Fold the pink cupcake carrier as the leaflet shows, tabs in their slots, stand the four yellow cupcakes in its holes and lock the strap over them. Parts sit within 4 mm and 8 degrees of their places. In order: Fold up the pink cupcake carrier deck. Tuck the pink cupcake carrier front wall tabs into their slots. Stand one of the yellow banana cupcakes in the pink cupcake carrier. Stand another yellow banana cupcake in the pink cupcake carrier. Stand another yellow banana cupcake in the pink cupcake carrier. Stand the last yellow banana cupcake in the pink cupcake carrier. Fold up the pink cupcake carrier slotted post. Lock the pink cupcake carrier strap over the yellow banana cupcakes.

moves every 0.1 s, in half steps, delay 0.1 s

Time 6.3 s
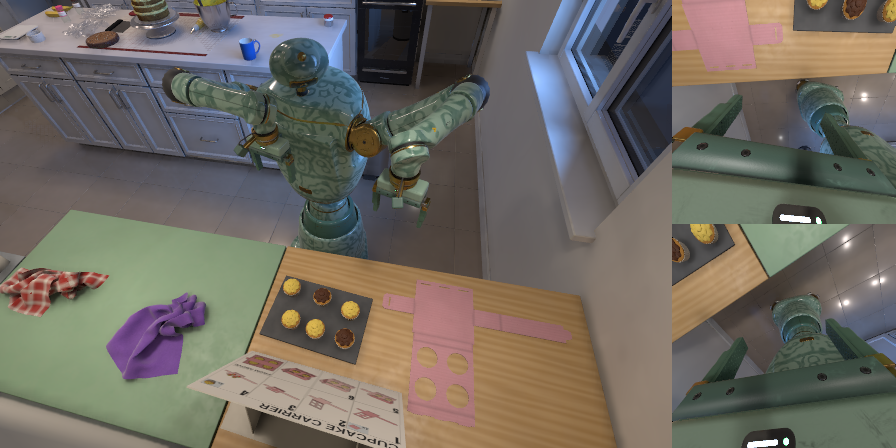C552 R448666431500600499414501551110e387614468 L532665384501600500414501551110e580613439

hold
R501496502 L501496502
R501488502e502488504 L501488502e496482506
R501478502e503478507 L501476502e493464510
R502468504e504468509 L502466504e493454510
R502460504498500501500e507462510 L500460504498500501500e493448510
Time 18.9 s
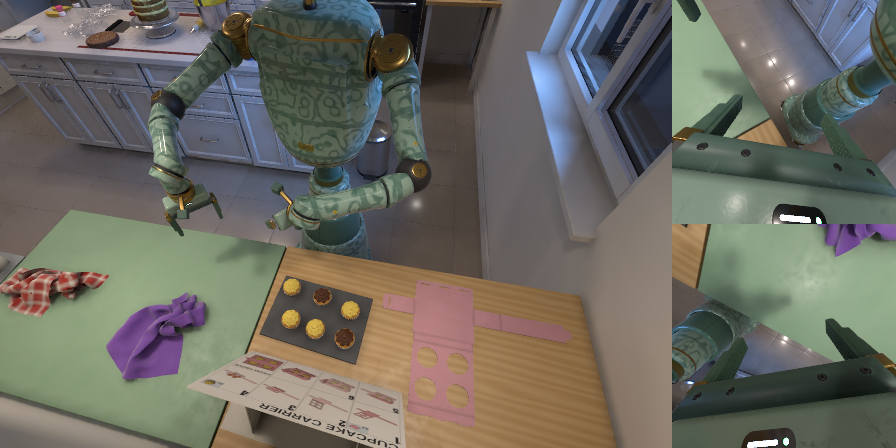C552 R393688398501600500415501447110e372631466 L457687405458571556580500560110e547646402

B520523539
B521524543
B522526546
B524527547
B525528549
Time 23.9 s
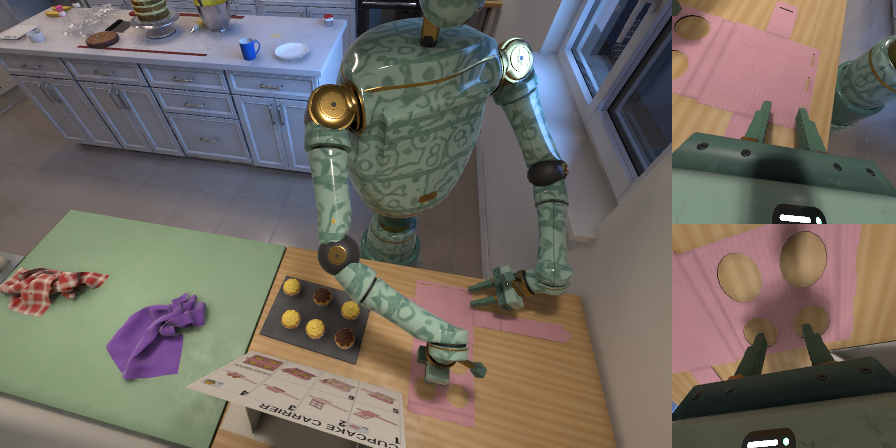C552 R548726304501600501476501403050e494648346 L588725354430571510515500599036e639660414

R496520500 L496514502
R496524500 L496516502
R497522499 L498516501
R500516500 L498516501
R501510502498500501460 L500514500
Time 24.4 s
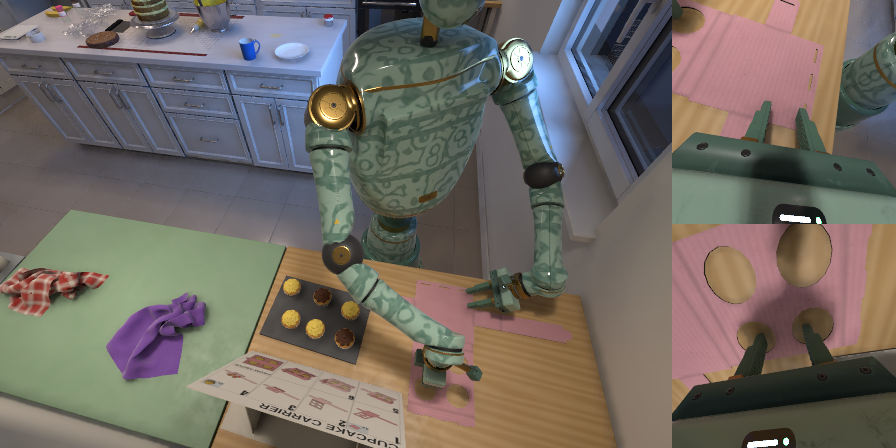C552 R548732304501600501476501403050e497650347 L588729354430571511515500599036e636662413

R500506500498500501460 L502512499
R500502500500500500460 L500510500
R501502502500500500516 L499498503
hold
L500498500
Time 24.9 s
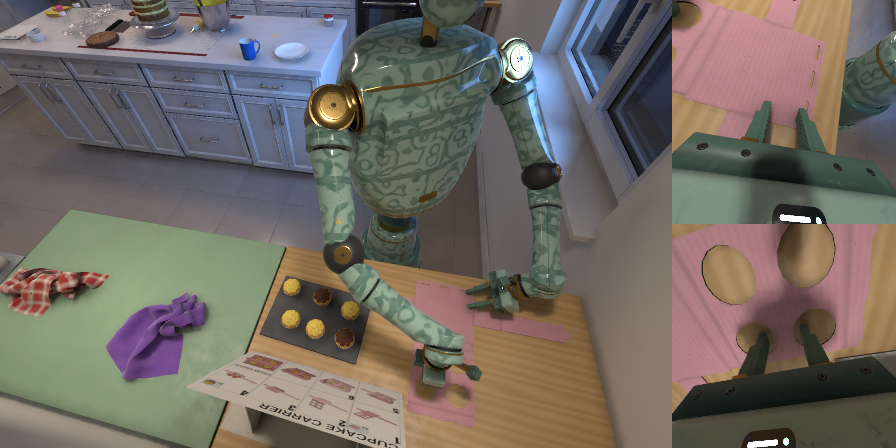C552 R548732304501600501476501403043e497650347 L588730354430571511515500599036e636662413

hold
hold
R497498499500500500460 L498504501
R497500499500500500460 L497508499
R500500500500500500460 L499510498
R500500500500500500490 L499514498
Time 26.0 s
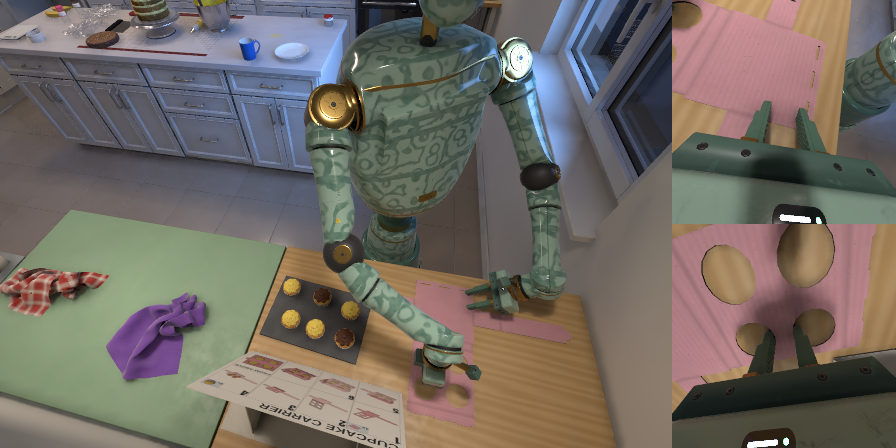C552 R547732304501600500476500403027e497650347 L588730354430570511516500599036e634662412

L499514498499498498500
hold
hold
hold
R501494497492500502500
R501486497482500504500
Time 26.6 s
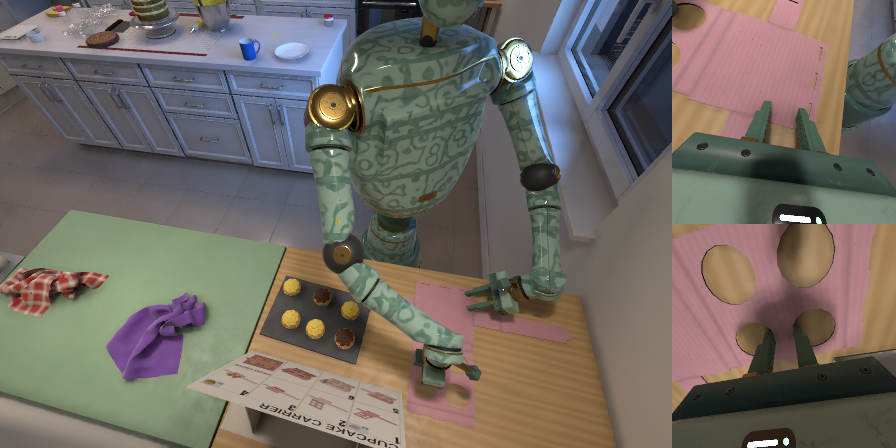C552 R547732304500600498476498403027e496650347 L587730353429570510515501599036e634662412

R500476500472500506500
R500466504463500511500
R501456513451500514500
R504452518445498515500
R507452523441498515500
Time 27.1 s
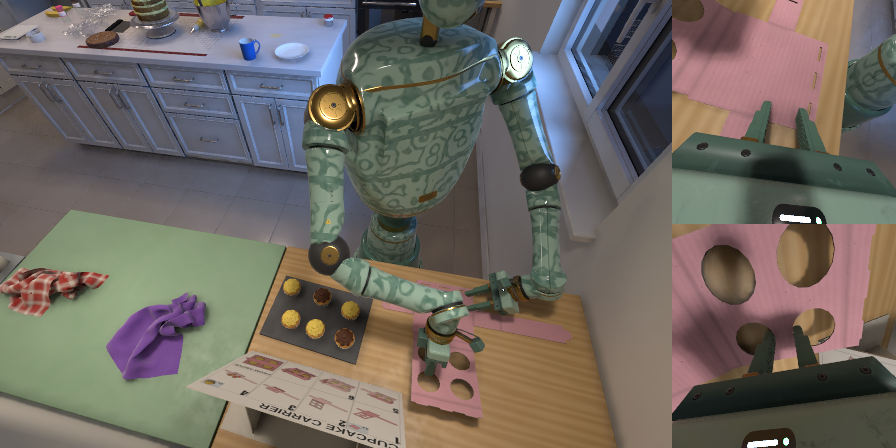C552 R548721306490590457478456413016e488650347 L587730353429570510515501599036e634662412

R509454529437500516484
R512458534435500517500
R512462541435500517500
R514470544437500516500
R513476542441500516500
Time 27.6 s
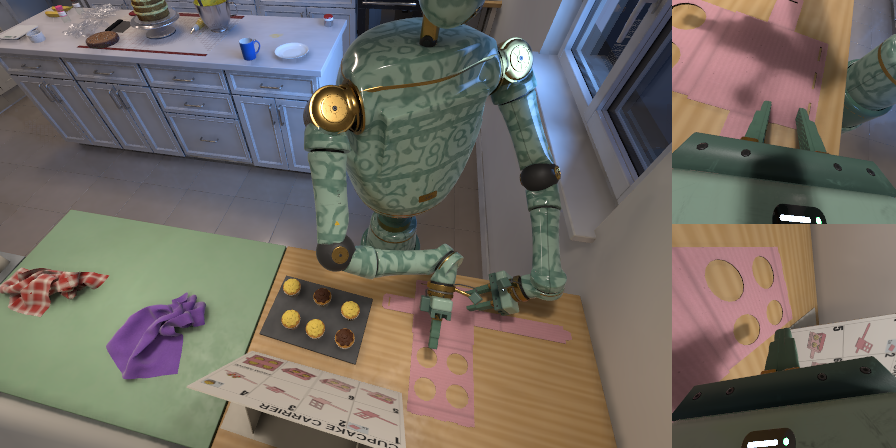C552 R551710317480548414488412454000e494662358 L587730353429570510515501599036e634662412

R510484535456500514500
R507492523471500509500
R499502498501502502500
R493512475529502495500e484474466
R490520456550500488500e472452440
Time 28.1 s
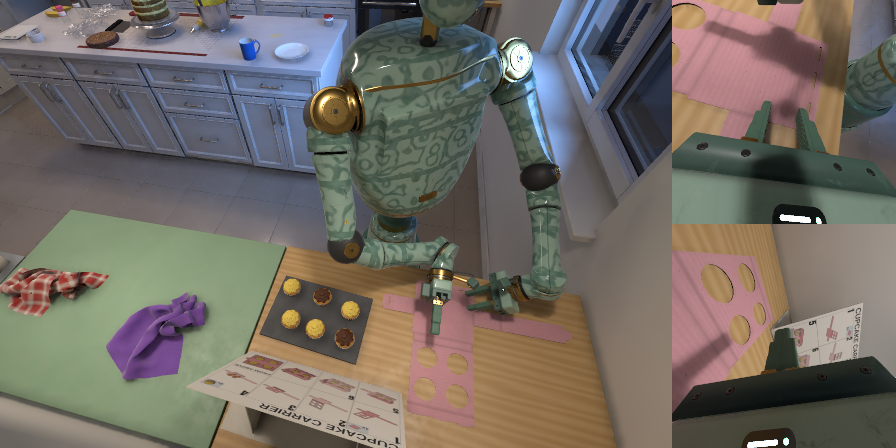C552 R551708319478536409492407465000e497665361 L587730353429570510515501599036e634662412

R490528450561500485500e464444437
R490534454566500485500e463444444
R488540461568500484500e468448455
R492540468563500484500
R496536473555500485500
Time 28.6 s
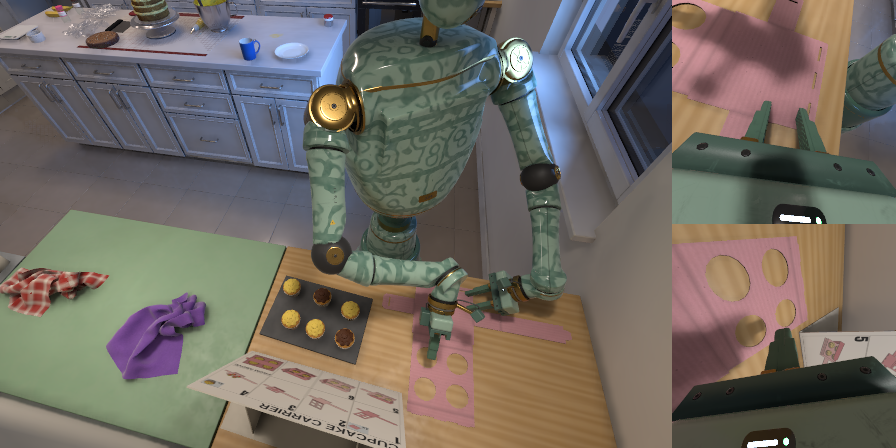C552 R548718308487583446480444420000e489651348 L587730353429570510515501599036e634662412

R499528483539500488500
R500518491523500493537
R498508496512498497500
R500502500
hold
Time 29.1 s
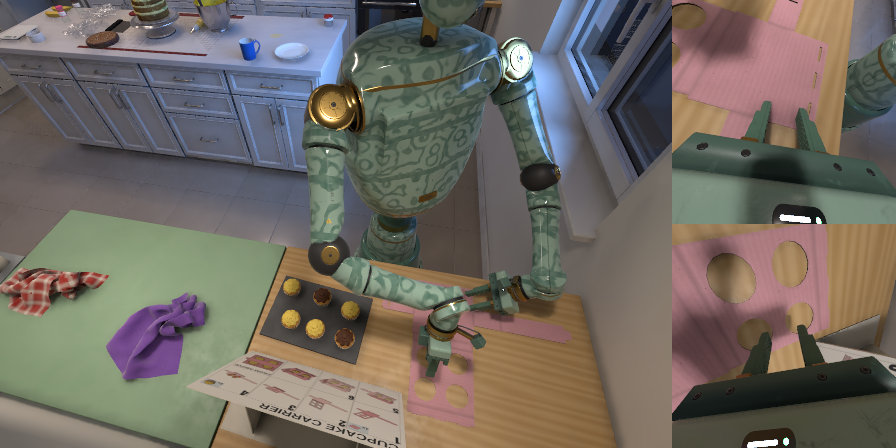C552 R548723305492593464478463410037e488649347 L587730353429570510515501599036e634662412

hold
hold
R499508498512502497500
R497516499526502494504
R496520497538500491500
R496524495545500488504
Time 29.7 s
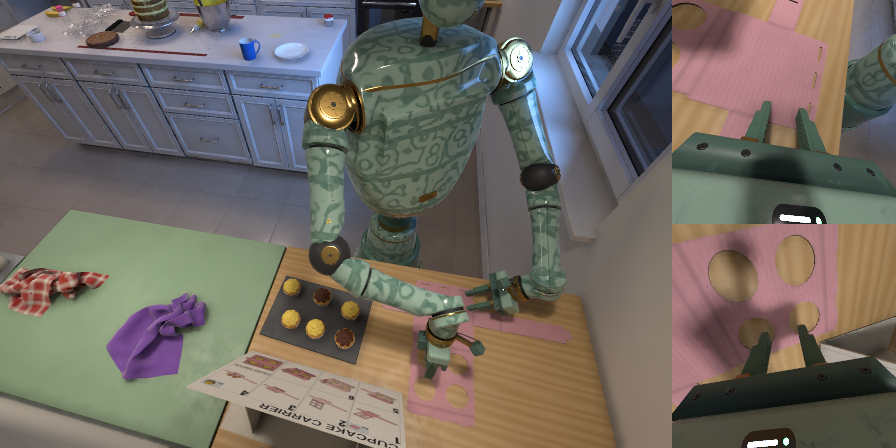C552 R547726305495598481477480405041e490649346 L587730353429570510515501599036e634662412

R496528495537500489500
R499528498523500493500
R500522500510500498500
R500516500502500499460
R500508500500500500460
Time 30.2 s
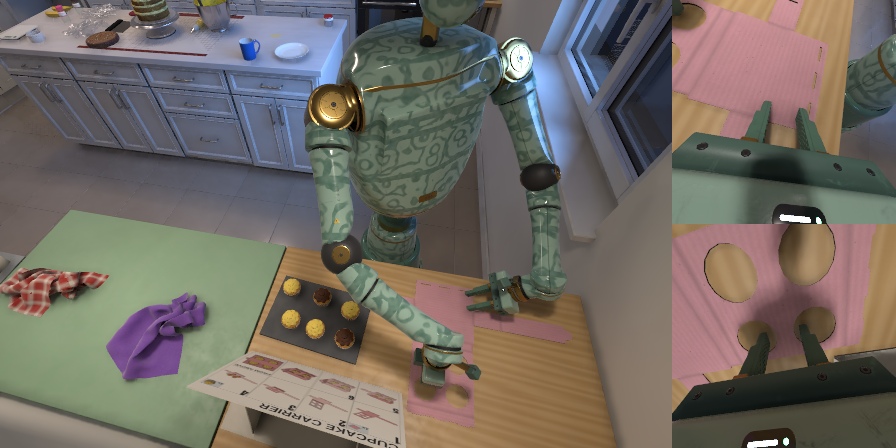C552 R547732305501600501476501403041e496650347 L587730353429570510515501599036e634662412

R499502498500500500460
hold
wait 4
R500496500494500501500
R500488500486500504500
R500480500478500506500
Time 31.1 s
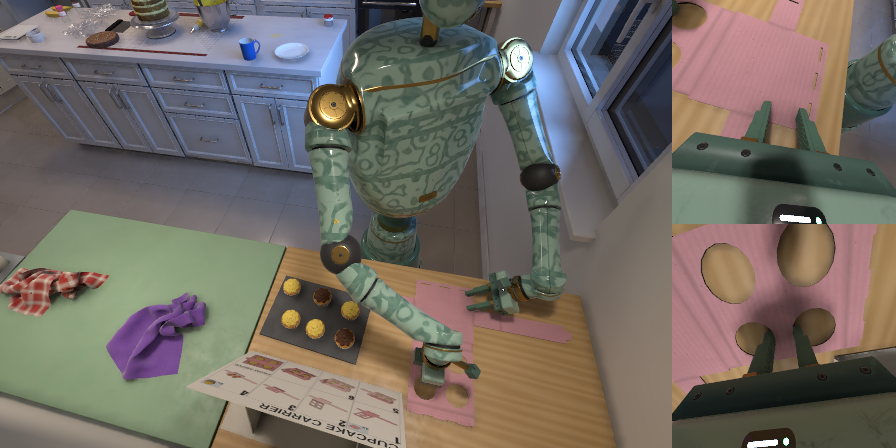C552 R547731304499600495476495403027e494650347 L587730353429570510515501599036e634662412

R501474502473498508500
R503468505467498509500
R504464509460498510500
R504464514457498511500
R507462519453500513500e500506504
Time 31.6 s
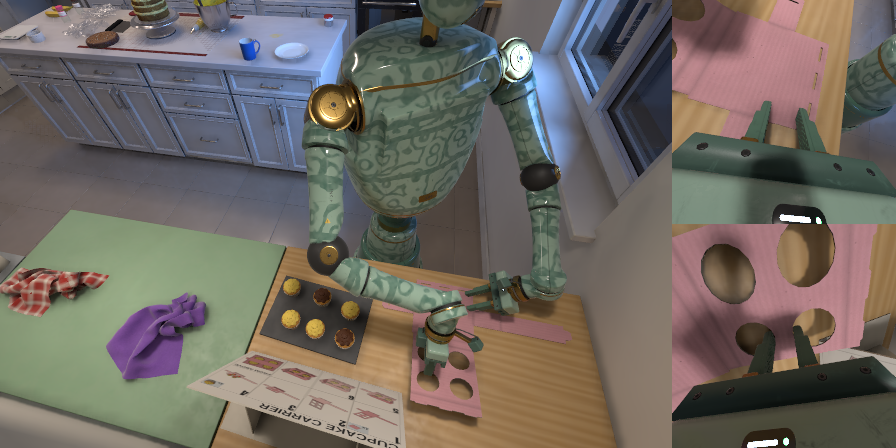C552 R547722306491591459478458412027e488650347 L587730353429570510515501599036e634662412

R507462523450500515500
R509464524453498513500
R508478516470498507500
hold
hold
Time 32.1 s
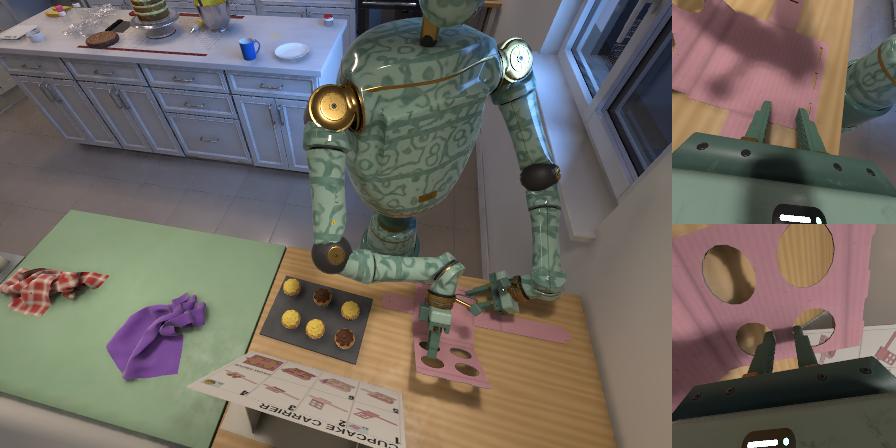C552 R549715311484571431483429431027e490654350 L587730353429570510515501599036e634662412

R502500499
R501498502498500501500
R502490510486500504500
R504484518475500507500
R507480523465500510500
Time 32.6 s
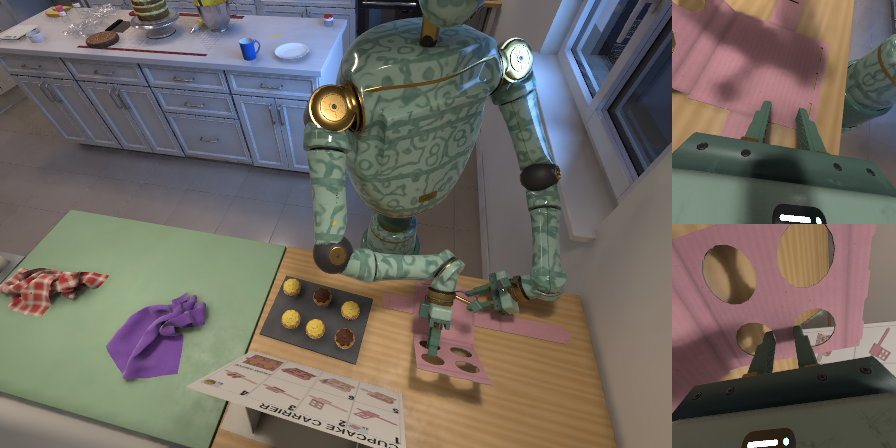C552 R549713313482563425484422439027e491656352 L587730353429570510515501599036e634662412

R508478527459500512500
R507480530457498511500
R508484532457500511500
R508488532459500511500
R507490530463500511500e529526537
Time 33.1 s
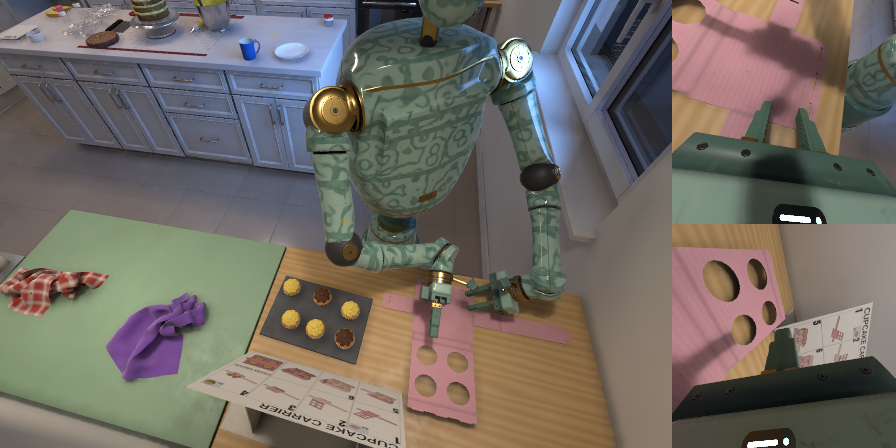C552 R551708322477527406493404474000e498666363 L587730353429570510515501599036e634662412

R507494523473500508500
R507496514480500505500
R503498507
hold
hold
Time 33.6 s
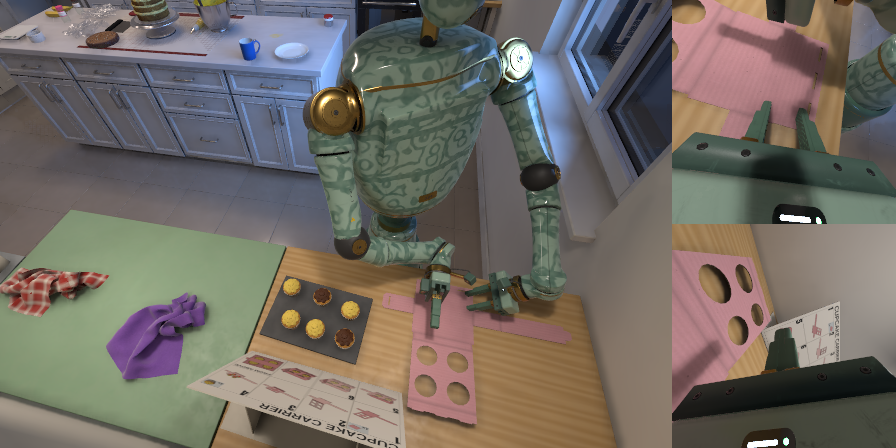C552 R552707326477511403497401489000e502669368 L587730353429570510515501599036e634662412

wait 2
R498502490510500498508
R498504481524500495522
R495510469541500489500
R492512464553500486510
R491514467551500487500e466454445
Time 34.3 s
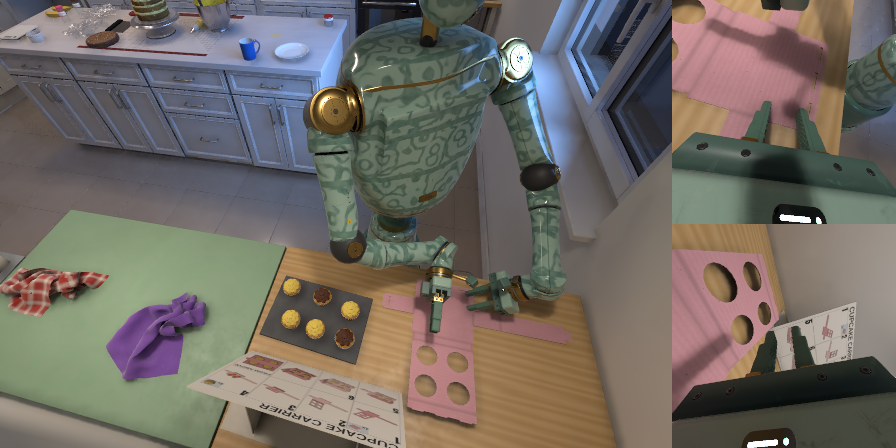C552 R551708321478534409492406467032e496664360 L587730353429570510515501599036e634662412

R492516473548500489509
R492518473548500489500
R492520473550500488503
R493520477545500488500
R496520478541500489500
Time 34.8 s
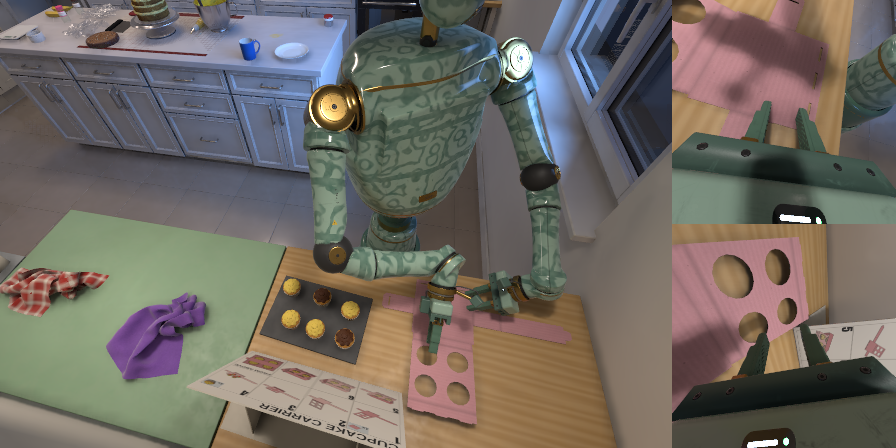C552 R549713313484574435483433428044e489653349 L587730353429570510515501599036e634662412

R496526478545500488500
R496532478551500487500
R496538478555500485500
R496542478550500485505
R497540484535500490500
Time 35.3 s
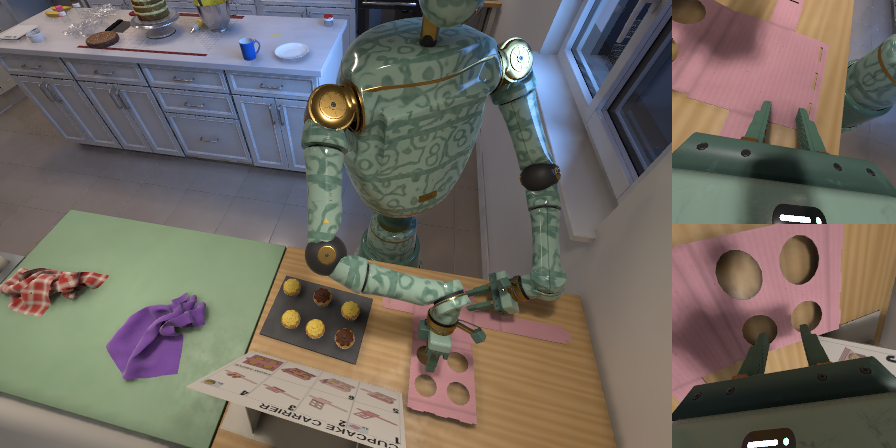C552 R548722307494597475477474406044e488648346 L587730353429570510515501599036e634662412

R496536491517500494497
R496528497
R496520497500500500460
R499510498498498501460
R502504499500498500490
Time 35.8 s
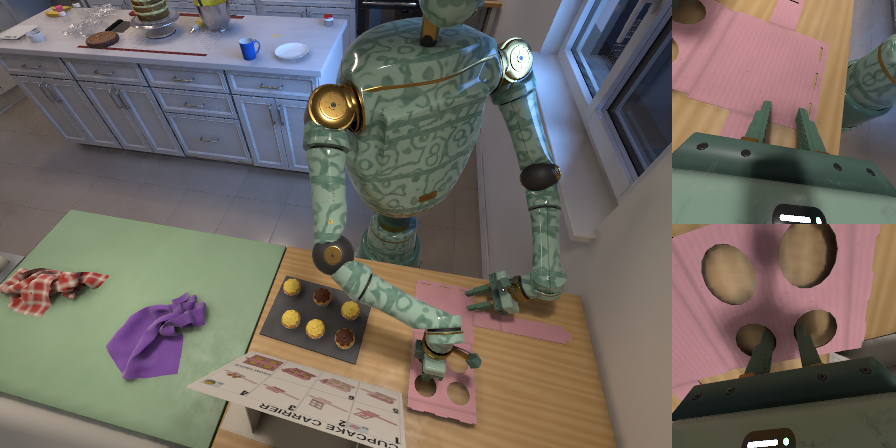C552 R547730305498599487476487404027e491650347 L587730353429570510515501599036e634662412

R502502499500500500490
R502502499498500501490
hold
hold
hold
R501494502490500502500
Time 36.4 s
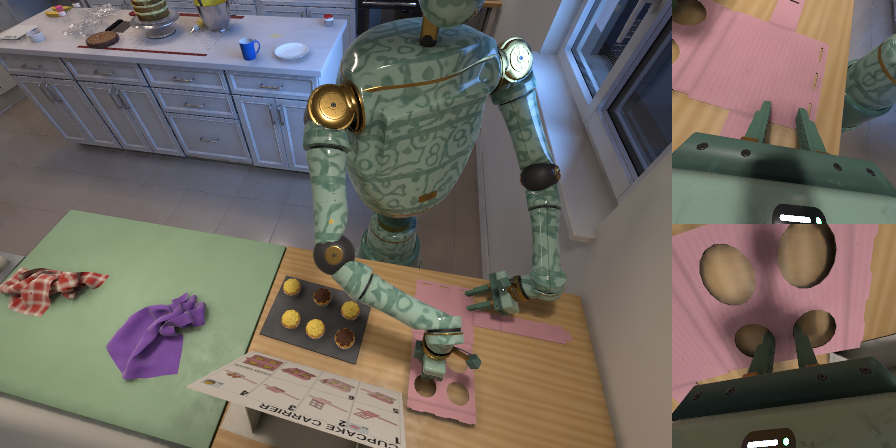C552 R547730305498599487476487404027e491650347 L587730353429570510515501599036e634662412

R501484502480500505500
R502476504469498510500
R503468505461498512500e486496498
R501462511453498513500
R503460516445498515500
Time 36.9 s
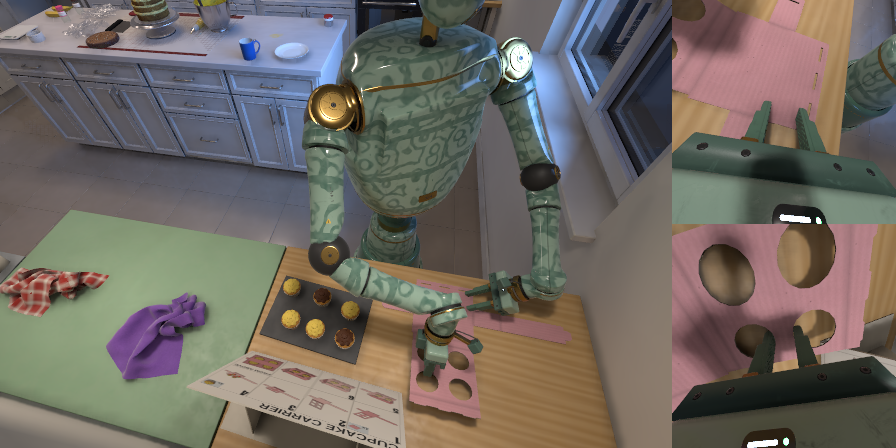C552 R547723306490591461477459411027e488650347 L587730353429570510515501599036e634662412

R504460522443498516500
R508460527445498515500
R510464531447498514500
R511468532450498515500
R511474532453498513500
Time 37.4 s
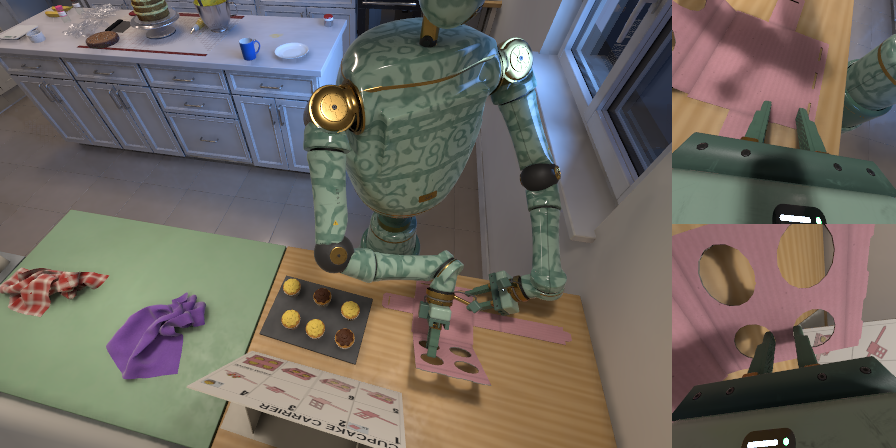C552 R549713313480556420486417446027e493660356 L587730353429570510515500599036e634662412

R510480531457498511500
R508484527463498511500
R508486523471498509500
R506492517480498505500
R504494509486500504500
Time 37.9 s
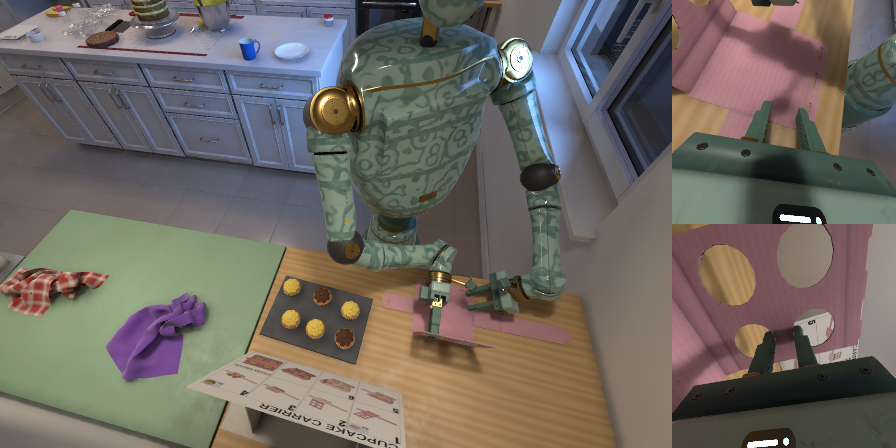C552 R551708321477523405495403478027e499668365 L587730353429570510515500599036e634662412

R504496505
hold
hold
R496506486517500494500e488482475
R493510475537500489500
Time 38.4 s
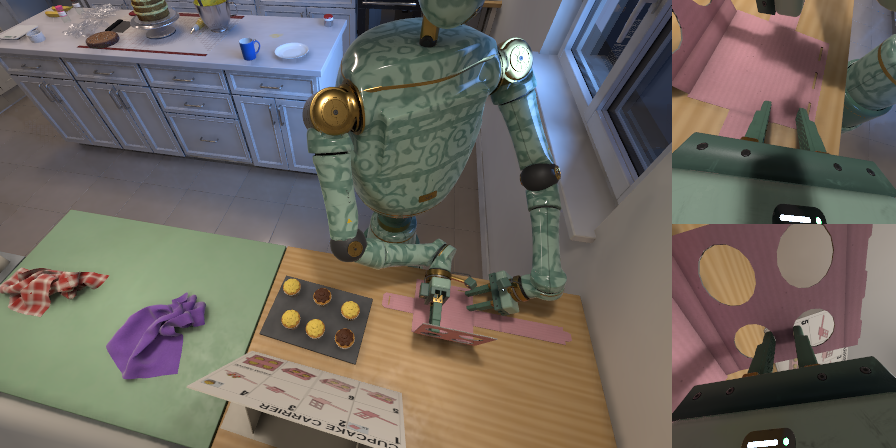C552 R551708322477520405495402480027e499667364 L587730353429570510515501599036e634662412

R492518468551500487500
R491524467558500486500
R490530465561500485500
R490534465563500484500
R494536472559500485500e476454463
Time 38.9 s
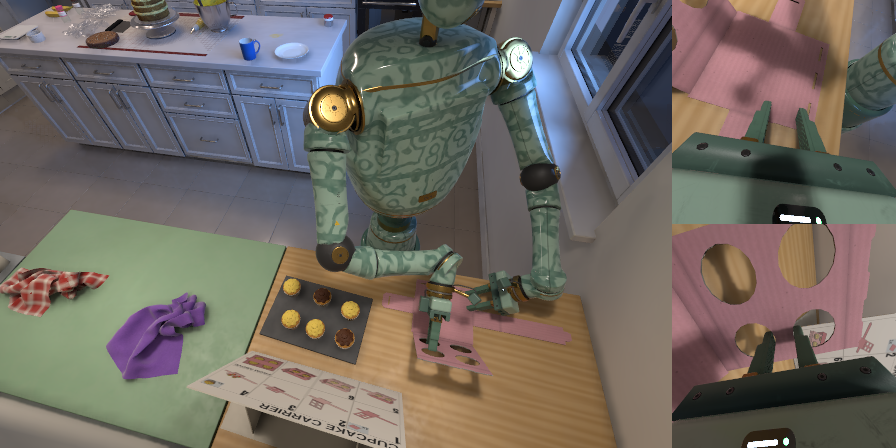C552 R548714312483569429484427433027e489654350 L587730353429570510515501599036e634662412

R496534478551500487500
R499528483539500488500
R499522489525500493514
R499512494512500497510
hold
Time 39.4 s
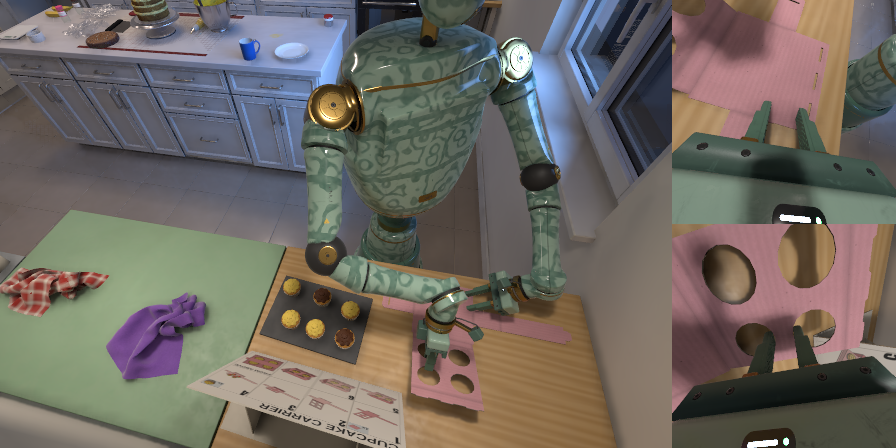C552 R547722307491592461478460411040e487649347 L587730353429570510515501599036e634662412

hold
hold
hold
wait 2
R503484505
R501468511501500497489
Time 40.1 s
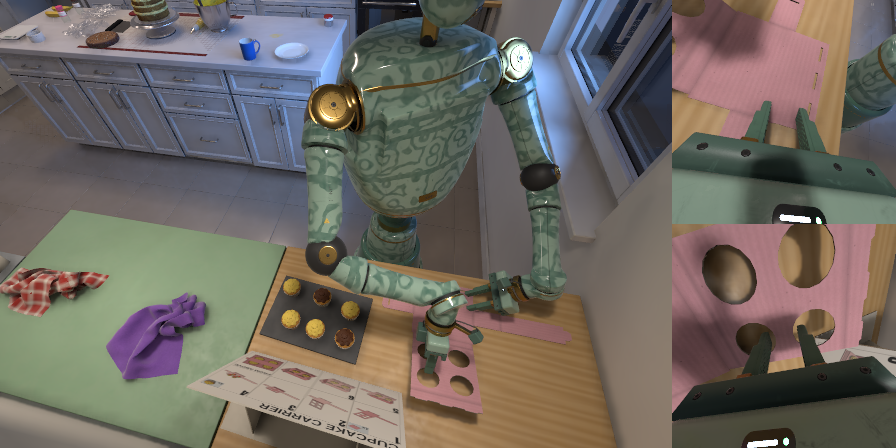C552 R548721307491592461478460411037e487649346 L587730353429570510515501599036e634662412

R485466505506498484500
R463472497510496469486
R451482485514494458500
R447492476516494453487
R449502475514494454500
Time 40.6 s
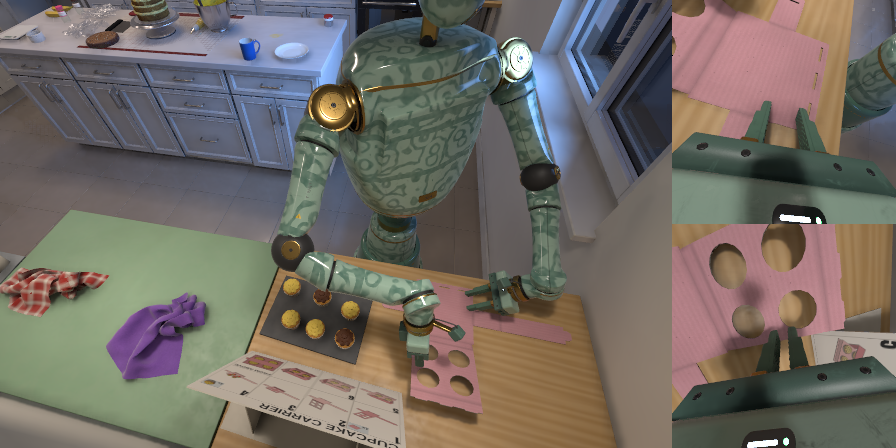C552 R538714306520593470472476407000e464643348 L587730353429570510515501599036e634662412

R453512476511494457500
R466530479507496468500
R477544480505498478500
R490550483503498488500
R501546484501500493500
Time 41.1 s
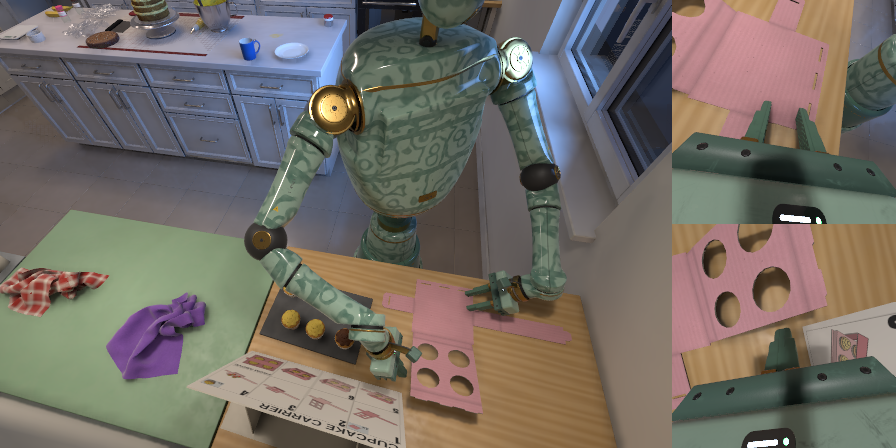C552 R530723300545587478471490405000e456644353 L587730353429570510515501599036e634662412

R519524489502500495500
R534498493
R529476502500498496500
R519460511503498492500
R511450515502498490500
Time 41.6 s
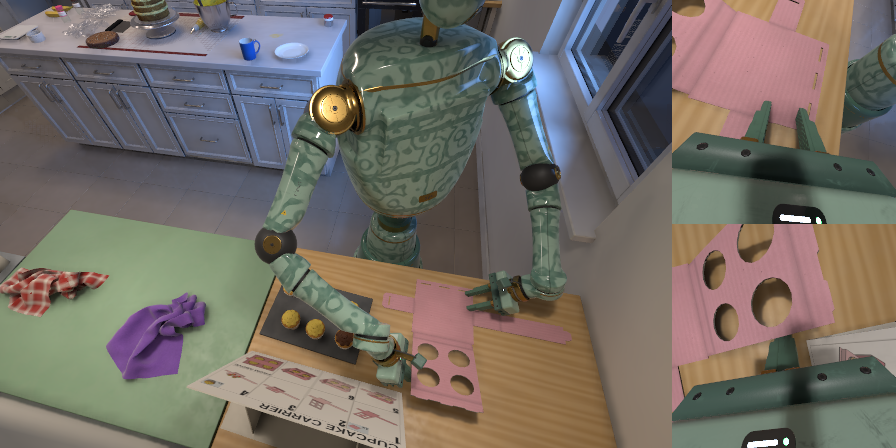C552 R536721300550584479471494404000e458645352 L587730353429570510515501599036e634662412

R512446516501498493500
R509448515500498496500e478472495
R507448514499500498500
R506442522497502504500
R507434530496504506500
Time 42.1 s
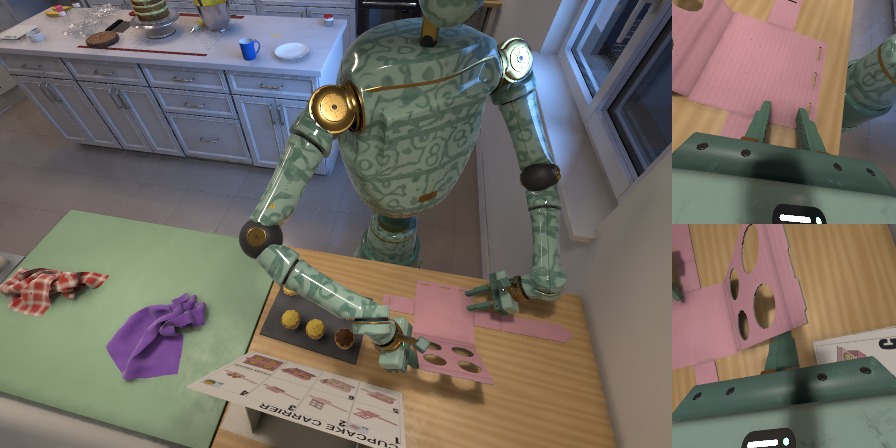C552 R538706305552583479471493404000e451638352 L587730353429570510515501599036e634662412

R509442529494506507500
R511452528495504509500
R515452542497504517500
R519450555498504523500
R522458552498504525500
